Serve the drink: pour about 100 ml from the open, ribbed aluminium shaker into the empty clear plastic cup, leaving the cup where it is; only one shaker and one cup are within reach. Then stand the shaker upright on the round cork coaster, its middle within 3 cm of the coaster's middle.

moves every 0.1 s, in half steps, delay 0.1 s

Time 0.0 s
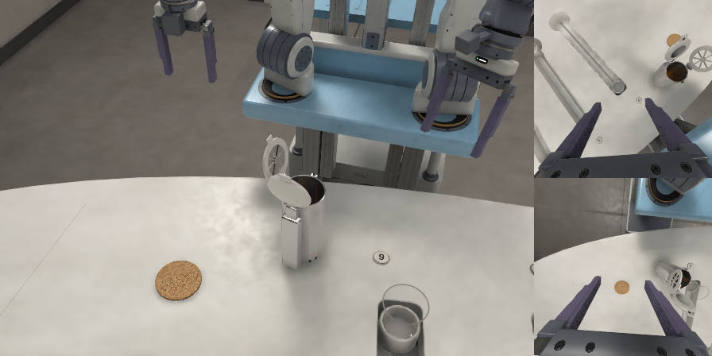C545 R460639461500600500595500469080e508576516 L570638407473592472431502572080e596577498

hold
R504502488
R513504470502502498500
R524508441504504499500
R534514418507508497500
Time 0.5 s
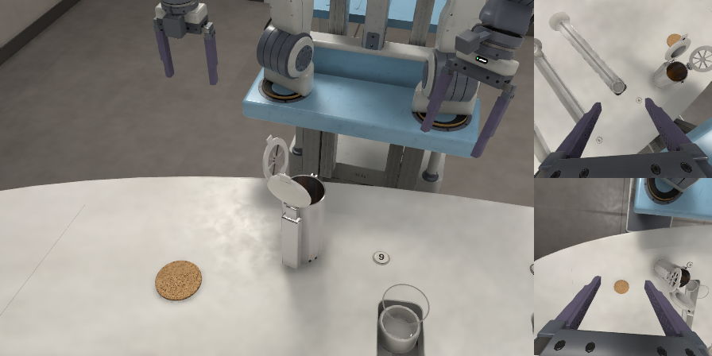C545 R461640458500600501595500468080e508576515 L570638407473592472431502572080e596577498

R541518397509508497500
R549524384509510495500
R555530375511510494500
R559536374513510492500
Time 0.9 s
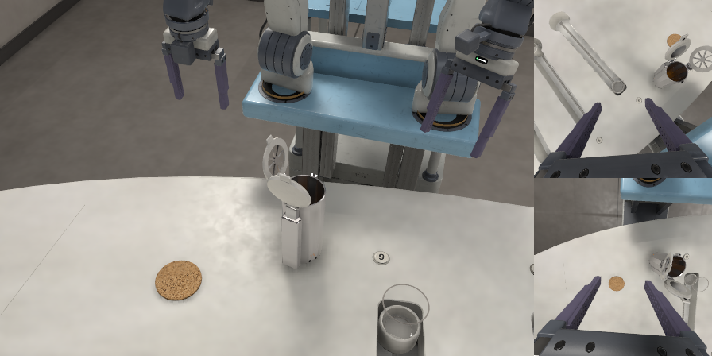C545 R468643442502600506593500464080e502577505 L569638407473592472431502572080e596577498

R561544374515510492500
R562550378518510491500
R565558385520510489500
R566566391522510487500
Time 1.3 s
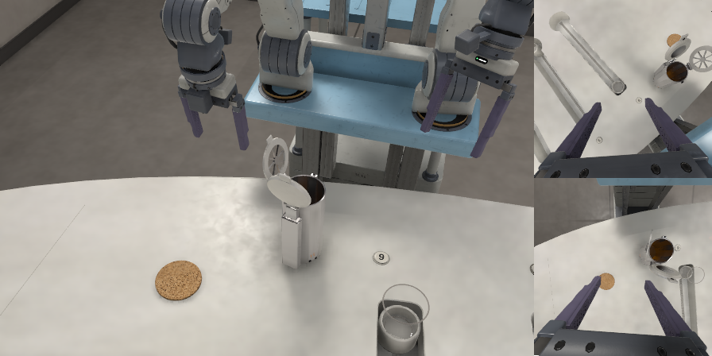C545 R477650422507599515591500459080e496582484 L570638407473592472431502572080e596577498

R568578404527510486500
R568590416529510484500
R567604436533510481500
R566616458538508480500
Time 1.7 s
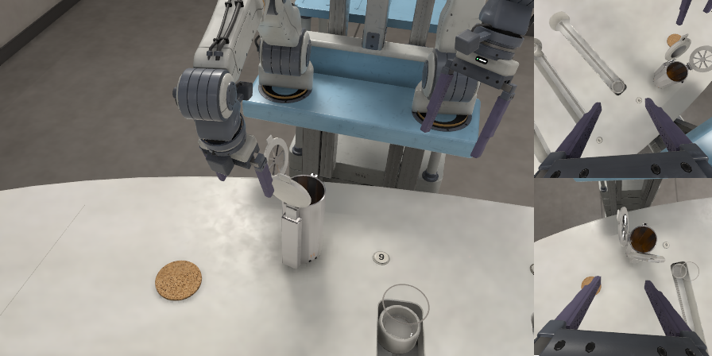C545 R488662406515594529589500454080e494596462 L570638407473592472431502572080e596577498

R559620483538506478500
R550616504538504478500
R538598516531502481500
R527576521525502486500
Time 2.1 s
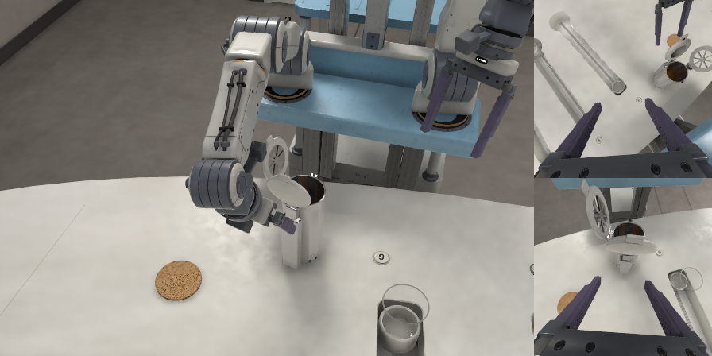C545 R498681403527583548587500451080e494614445 L570638407473592472431502572080e596577498

R518550517516500490500
R510528512509500493500
R505514507505500497500
hold
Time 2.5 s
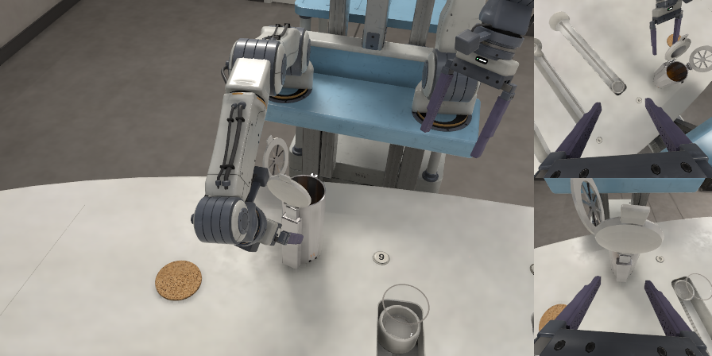C545 R501689406532577556587500451080e493622441 L570638407473592472431502572080e596577498

hold
hold
R500500500500500500494
R505508509505500497500
R511518520509500493492
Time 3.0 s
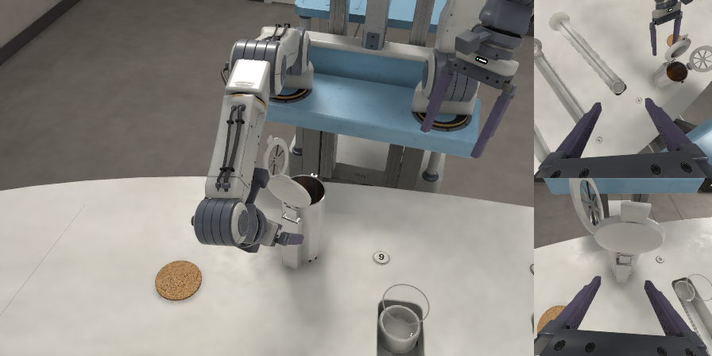C545 R501690406532577556587500450076e493623440 L570638407473592472431502572080e596577498

R521530536518500491500
R527538547522500487494
R530540551527500486500
R530536551525500486496
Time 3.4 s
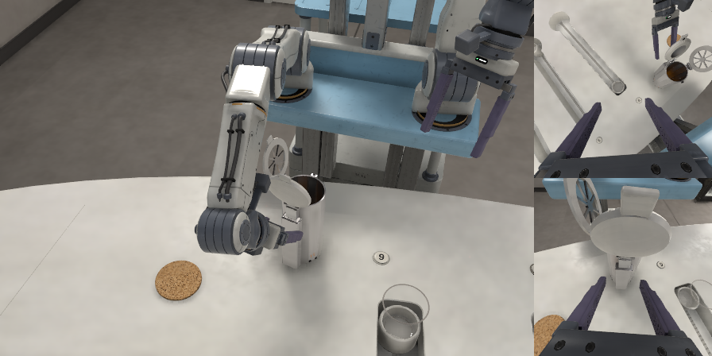C545 R503694411535571562587500450062e493624440 L570638407473592472431502572080e596577498

R525528545522500487500
R519520533516500490500
R513512520511500494500
hold
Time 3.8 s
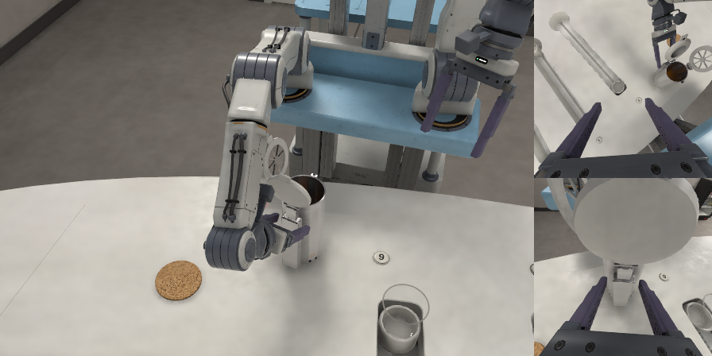C545 R507699418540560570587500450058e493628438 L570638407473592472431502572080e596577498

hold
R500500502500500500460
R500500500500500500460
R500500500500500500460
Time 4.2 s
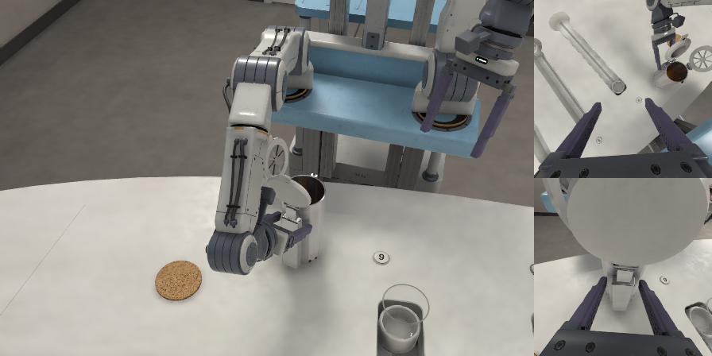C545 R508700419540557571587500451049e493629438 L570638407473592472431502572080e596577498

R500500500500500500490
R500500502500500500490
R500500500500500500490
hold
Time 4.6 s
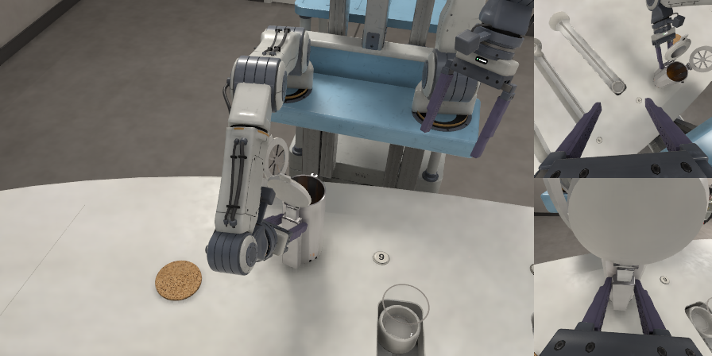C545 R508700419540557571587500450038e493629438 L570638407473592472431502572080e596577498

hold
hold
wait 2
R502488502493500503500
R506476503487500506500
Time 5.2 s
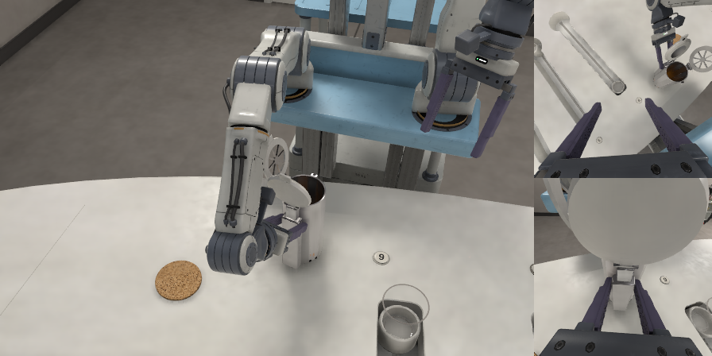C545 R508700419540557571587500450038e493629438 L570638407473592472431502572080e596577498

R511462506478500513500
R517452505473504516500
R528444504473510518500
R536440502475518516500
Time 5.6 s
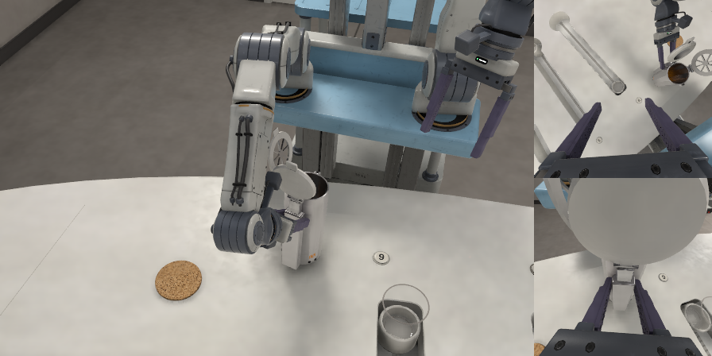C545 R510696420537567564587500450038e496618443 L569638407473592472431502572080e596577498

R543444495484528514500
R546454491494538509500
R545466487503544507500
R545474487509546508500
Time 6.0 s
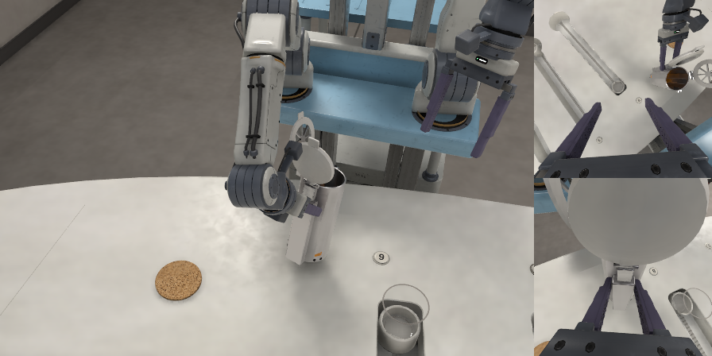C545 R516688420538577550579501439038e499604452 L570638407473592472431502572080e596577498

R543480487511546508500
R543484487513546508500
R541488486517544509500
R541490486519544507500
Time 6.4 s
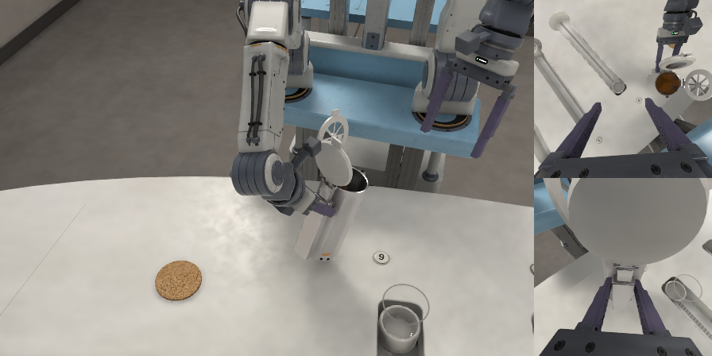C545 R523685417546578543560508421038e500601455 L570638407473592472431502572080e596577498

R539492486521542507500
R539494486523542506500
R537496486526542504500
R535498483526540502500
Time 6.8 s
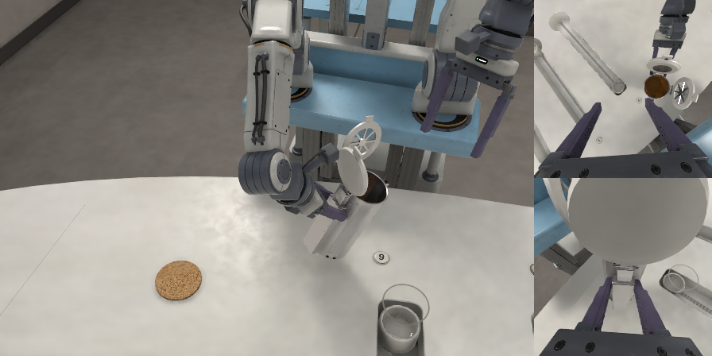C545 R530685415552576539539519410038e502601455 L569638407473592472431502572080e596577498

R533500483527540498500
R533502485529538497500
R531504487529540495500
R528504488530540493500
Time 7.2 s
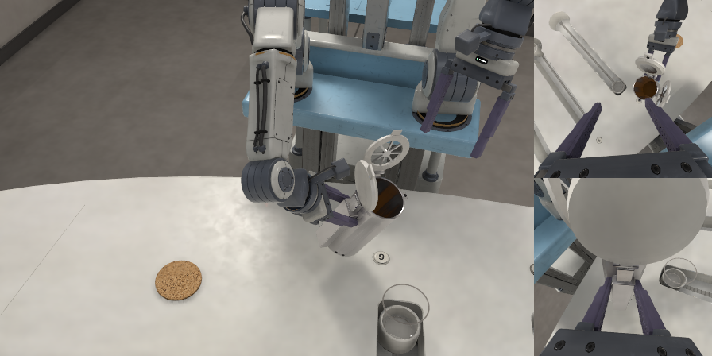C545 R536685413560571536517533407038e502603453 L570638407473592472431502572080e596577498

R526506488528540490500
R526510490528538488500
R526512490528536488500
R528512490529536486500
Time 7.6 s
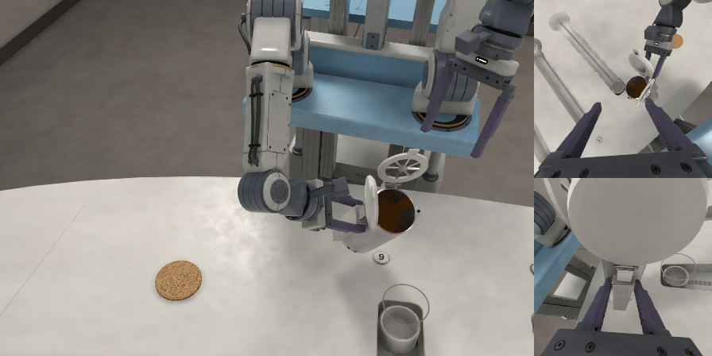C545 R540687411571563532498546411038e501605451 L570638407473592472431502572080e596577498

R530514491531536485500
R530516491531536483500
R530520491533532481500
R532524489534530479500
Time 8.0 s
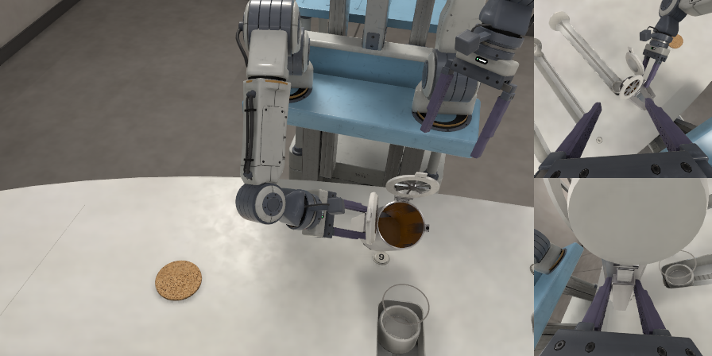C545 R545690409581553525485560421038e499608448 L570638407473592472431502572080e596577498

R534526489536528479500
R534530487538524480500
R534534487538518480500
R535538485535512481500
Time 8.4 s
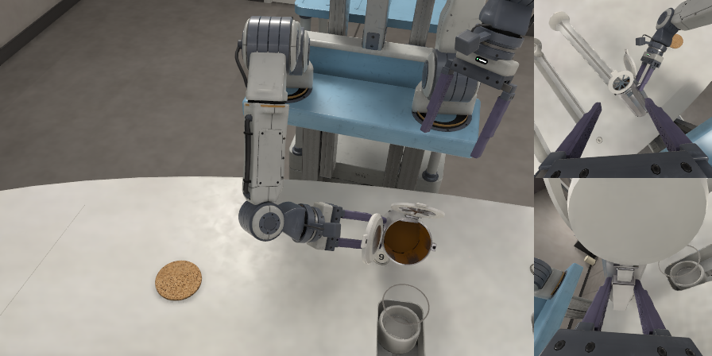C545 R551695407589541520480575437038e499615444 L570638407473592472431502572080e596577498

R531536487529506484500
R522530489522502487500
R513518494516502490500
R507510497
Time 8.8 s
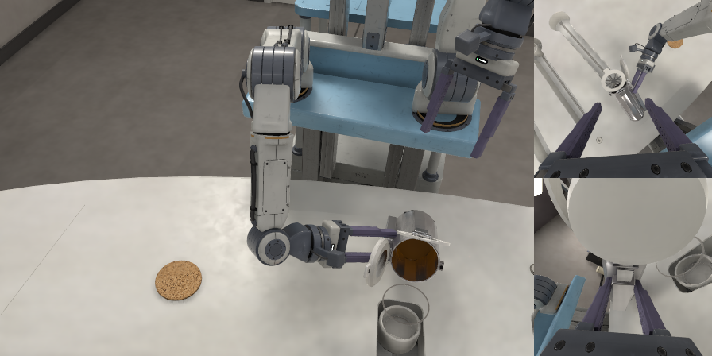C545 R556702405593531521483586452038e500626438 L570638407473592472431502572080e596577498

hold
hold
hold
hold
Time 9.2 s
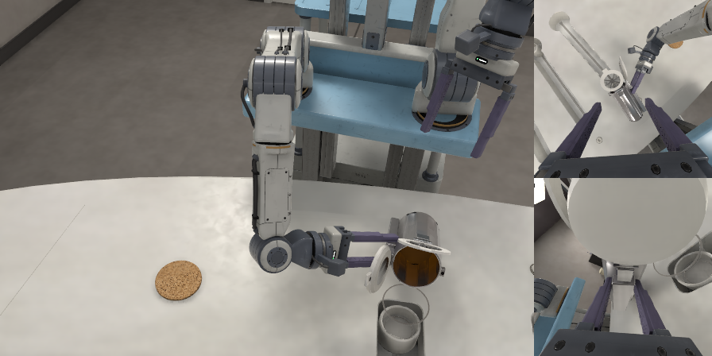C545 R557704404593529521483587454038e501628437 L570638407473592472431502572080e596577498

R500498500507500495500
R498502500514500490500
R498506498524500488500
R497508495531500485500
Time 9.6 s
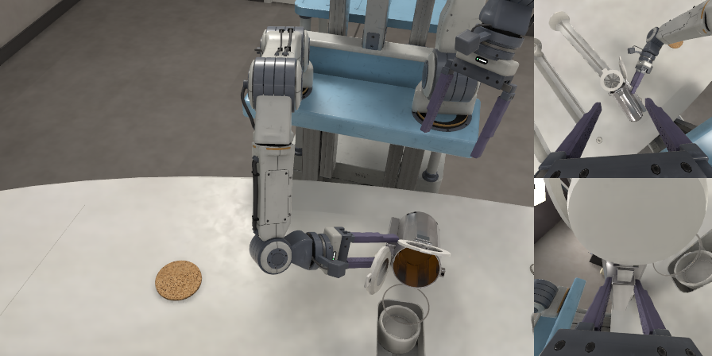C545 R557704404594528522484589456038e501629436 L570638407473592472431502572080e596577498

R497502495535500483500
R497496495535502481500
R497490495533502483500
R499490496529502486500
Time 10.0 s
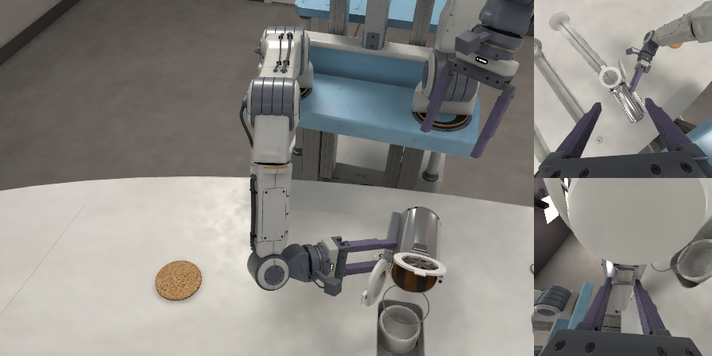C545 R556705403595518526490596472038e500638434 L570638407473592472431502572080e596577498

R499490496522500489500
R499492496518500491500
R499492496513500492500
R498492498513500492500
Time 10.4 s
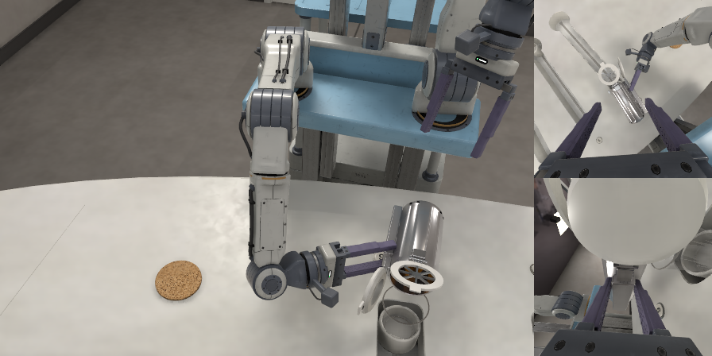C545 R556705402596510527494599485038e499643433 L570638407473592472431502572080e596577498

R500492498513500492500
R500492498513500492500
R500492498513500492500
R498492498511500492500
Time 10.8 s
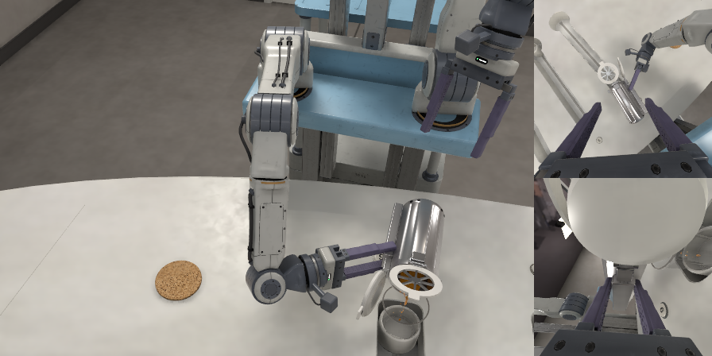C545 R556704402596506527496600491038e499645432 L570638407473592472431502572080e596577498

R498492498509500491500
R500494500507500493500
R500494500
hold
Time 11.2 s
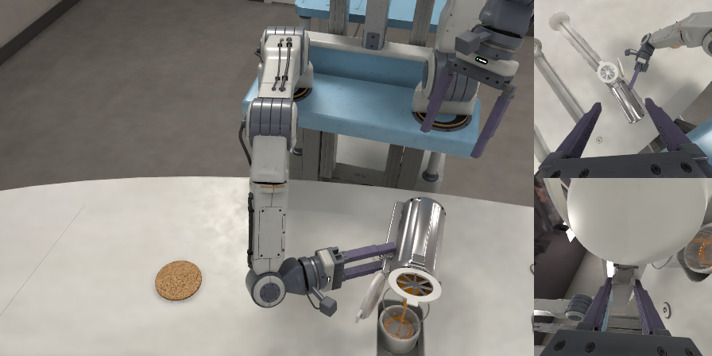C545 R556704401596503528498600496038e499647432 L570638407473592472431502572080e596577498

hold
hold
hold
hold
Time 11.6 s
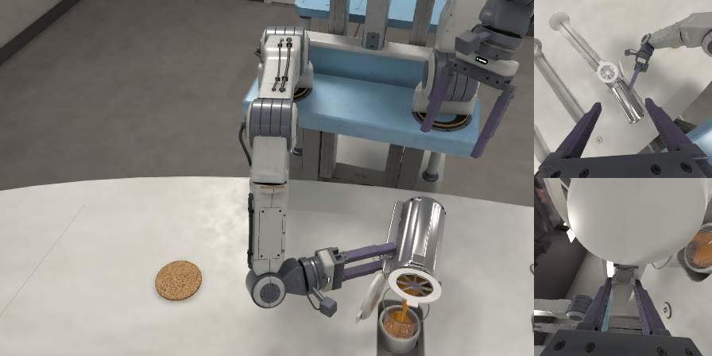C545 R556704401596503528498600496038e499647432 L570638407473592472431502572080e596577498

hold
hold
hold
hold
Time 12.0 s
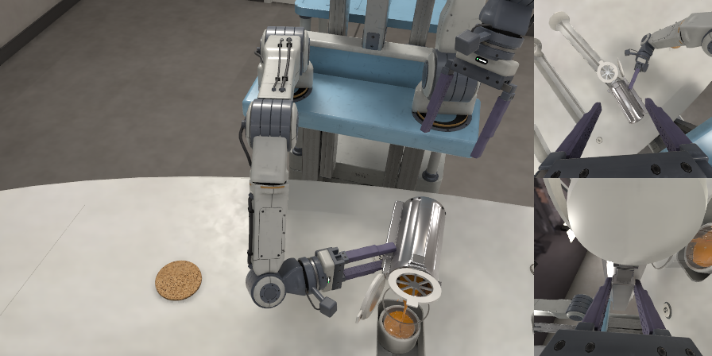C545 R556704401596503528498600496038e499647432 L570638407473592472431502572080e596577498

hold
hold
hold
hold
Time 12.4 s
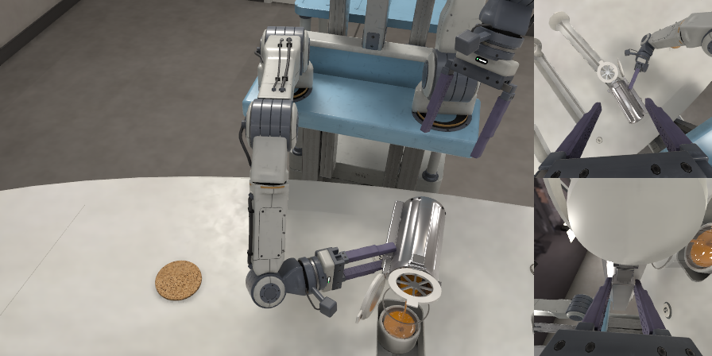C545 R556704401596503528498600496038e499647432 L570638407473592472431502572080e596577498

hold
hold
hold
R502494502
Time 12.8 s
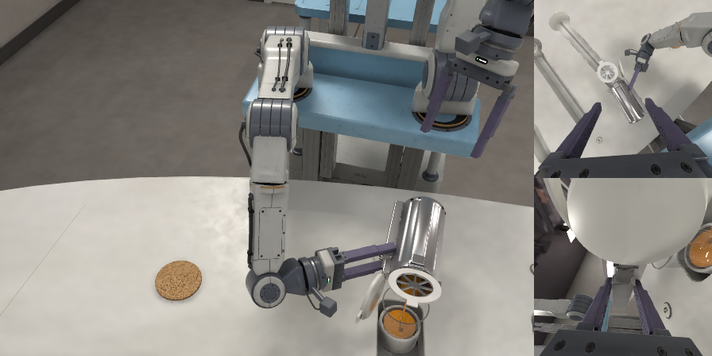C545 R556704401596503528498600496038e499647432 L570638407473592472431502572080e596577498

hold
hold
R500494502
hold
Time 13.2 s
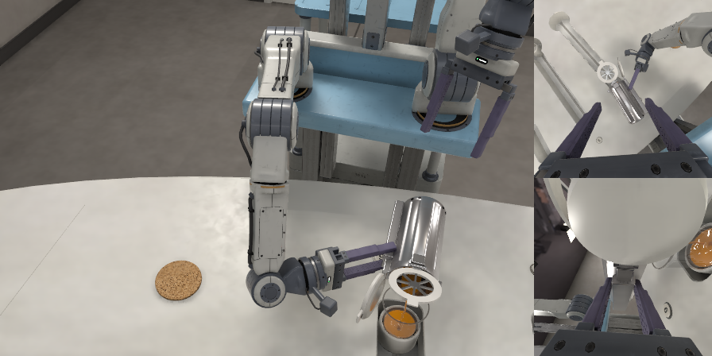C545 R556704401596503528498600496038e499647432 L570638407473592472431502572080e596577498

hold
R500494500507500495500
R498492498509500495500
R498492498509500493500
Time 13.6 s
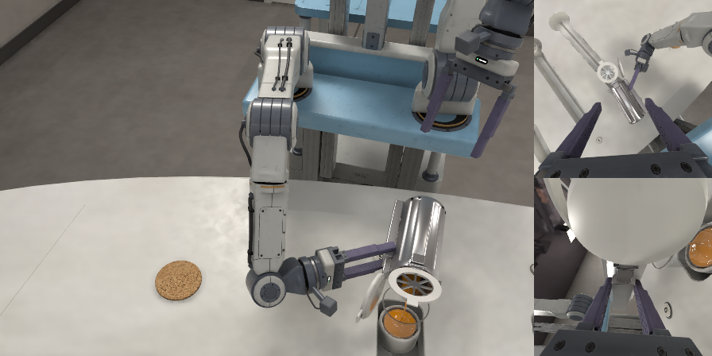C545 R556704401596502528499600497038e499647432 L570638407473592472431502572080e596577498

R498492498507500495500
R500494500
hold
hold
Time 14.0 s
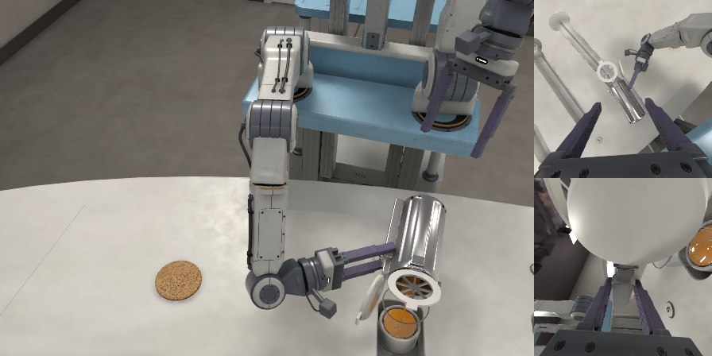C545 R555703401596501528499600500038e499648432 L570638407473592472431502572080e596577498

hold
R500494500503500494500
hold
R502498502498500498500
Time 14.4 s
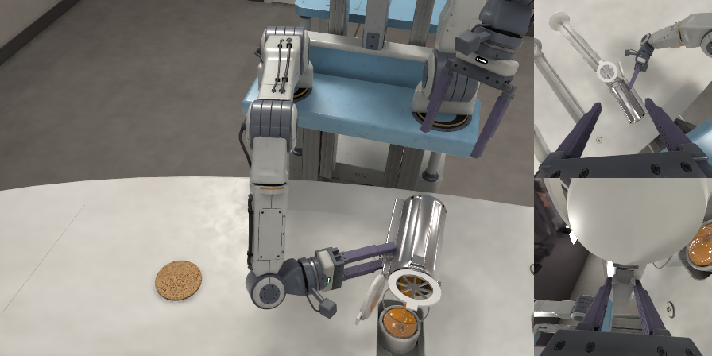C545 R555703401596501528499600500038e499648432 L570638407473592472431502572080e596577498

R501500506490500500500
R502502511479500505500
R502502511473500506500
R503500509479500505500
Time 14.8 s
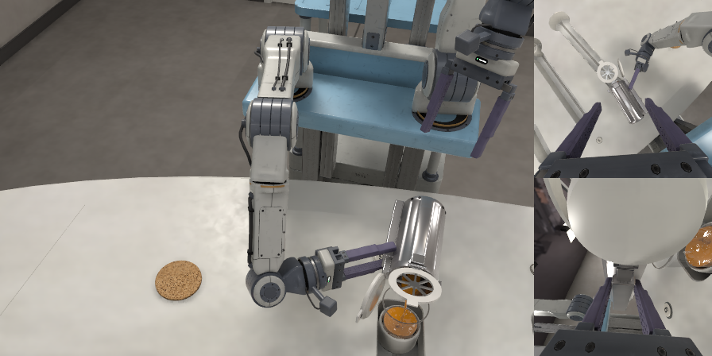C545 R556704402596504527498600494038e499646432 L570638407473592472431502572080e596577498

hold
hold
R500496502
hold
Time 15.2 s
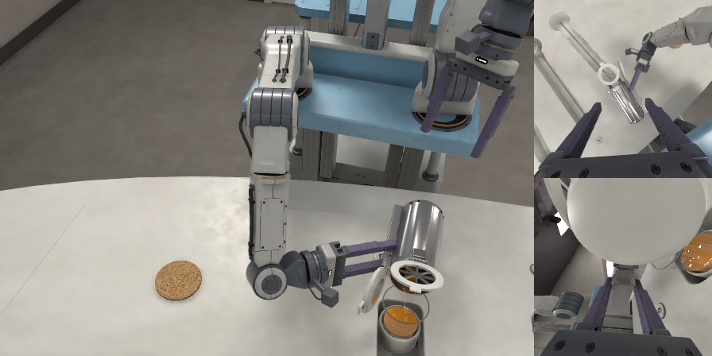C545 R556704403596510527494599484038e499642433 L570638407473592472431502572080e596577498

hold
R500498502494500497500
R501498504488500500500
R503500507479500505500
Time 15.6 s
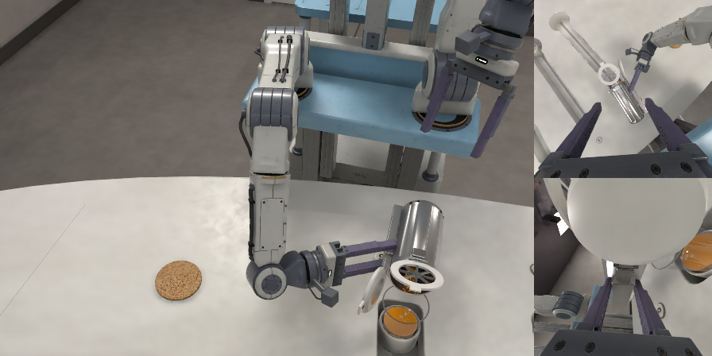C545 R556704403596510527494598483038e499642433 L570638407473592472431502572080e596577498

R503498509470500507500
R502490511464500508500
R494478509460500510500
R468466509458498511500
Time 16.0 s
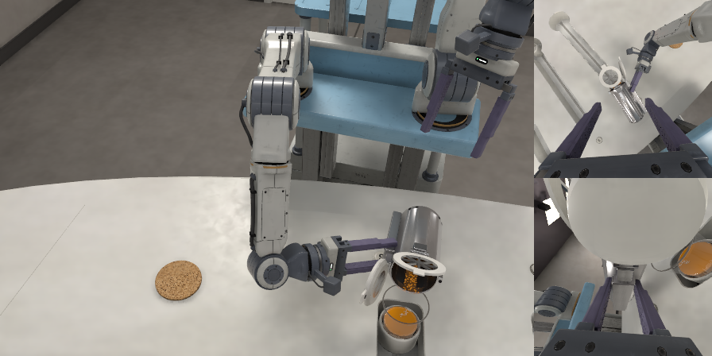C545 R556705404595520524489594468038e500635434 L570638407473592472431502572080e596577498

R434460508457496513500
R408456507459496516500
R395456507459494518500
R390456506460494520500
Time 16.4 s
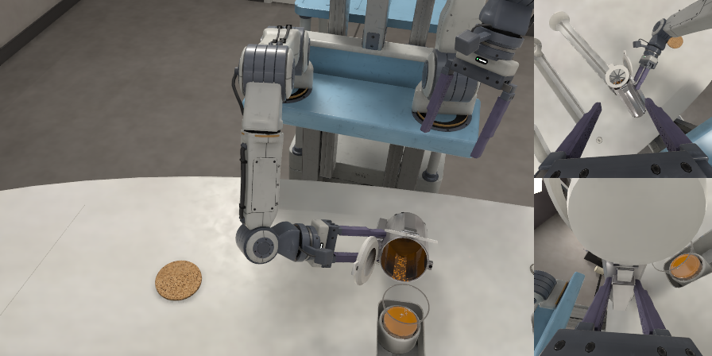C545 R548700405592534519481581445038e496622440 L569638407473592472431502572080e596577498

R385456508462494522500
R381458509464496524500
R376458512463498526500
R372460512465500529500
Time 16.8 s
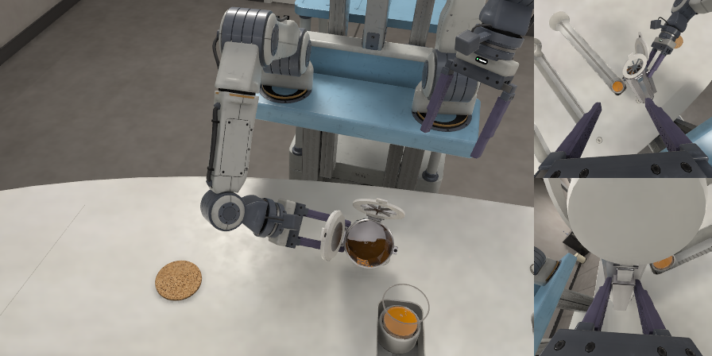C545 R530694406586550512473563428038e489610449 L570638407473592472431502572080e596577498

R368460513467504529500
R366464515467506529500
R362466516467510529500
R359470518467512527500
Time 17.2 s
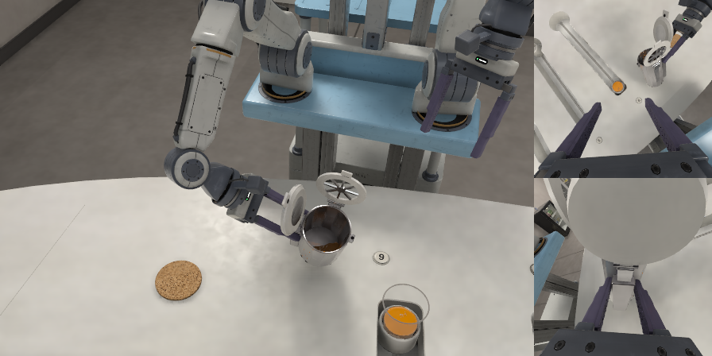C545 R509688407575566499463542417038e484600460 L569638407473592472431502572080e596577498

R355472517468514525500
R353476517470516522500
R353482517472516520500
R354486515477518517500
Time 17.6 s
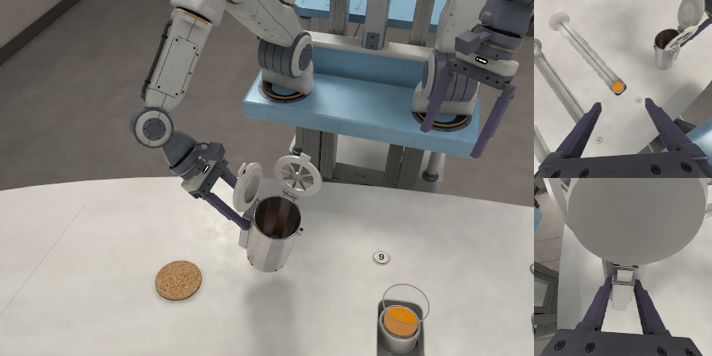C545 R486684410564575481452519415038e479593472 L569638407473592472431502572080e596577498

R352492512480518513500
R353498509487516508500
R355506507489514504500
R369518507488512496500
